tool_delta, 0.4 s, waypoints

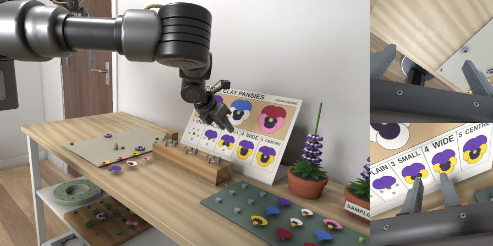R 155 241 865, 60 68 43, 58 0 -81, 29. L -481 83 1257, 0 100 0, 97 0 -26, 110. Base. Camera 399, 2 26 97, 100 -6 0

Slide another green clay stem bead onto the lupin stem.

R458351494509499492497 L500500500
